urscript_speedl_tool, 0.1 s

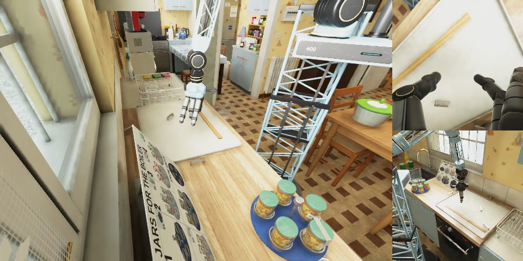R 9 466 837, 1 100 0, -35 0 -94, 76, tips 0 -50 176, 30 123 159, 0 48 178, -30 125 157. Camera 589, 1 57 82, 100 -2 0

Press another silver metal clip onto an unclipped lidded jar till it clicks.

speedl(in_tool([-0.243, -0.112, 0.049, 0.01, 0.00, 0.12]), a=5)
rq_move(127)
set_thumb([0.000, 0.000, 0.000])
set_index([0.000, 0.000, 0.000])
set_middle([0.000, 0.000, 0.000])
set_ring([0.000, 0.000, 0.000])
